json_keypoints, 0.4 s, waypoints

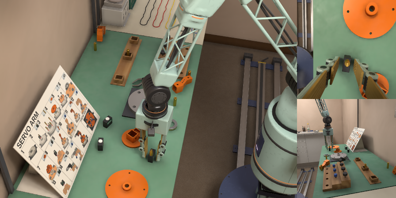R 569 251 39, 0 1 -100, 100 -9 0, 44. Base. Camera 419 1253 1339, 12 -70 -71, -98 -21 4
{"arm": {"points": [569.3, 250.5, 159.0, 536.9, 254.3, 39.1, 600.9, 248.5, 38.9]}, "base": [0.0, 0.0, 0.000]}

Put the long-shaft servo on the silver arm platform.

{"arm": {"points": [569.2, 250.5, 159.1, 554.2, 252.7, 39.1, 583.3, 250.0, 39.0]}}
